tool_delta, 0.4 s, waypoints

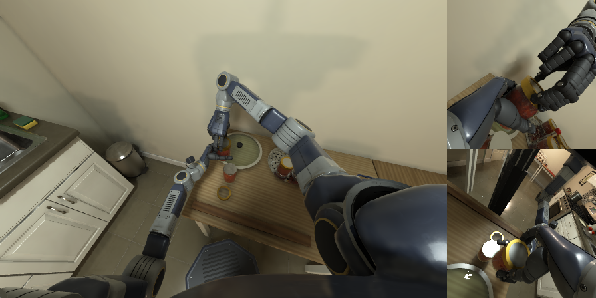R -5 495 420, 0 100 0, -32 0 -95, 63, tips 15 8 124, 23 87 125, 6 85 125, -10 43 56, -22 42 51. L 16 555 424, 97 7 23, 23 -1 -97, 63, tips 15 0 126, 21 -78 125, 4 -78 125, -12 -83 121, -28 -88 109. Base. Camera 742, 0 79 61, 100 0 0

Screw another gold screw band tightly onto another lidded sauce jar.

R501499499500500534485t501536493i499481498m500484497r500499500l500500500 L500500500500500500481t500492501i500508499m500507499r500503500l500500500 B500500500
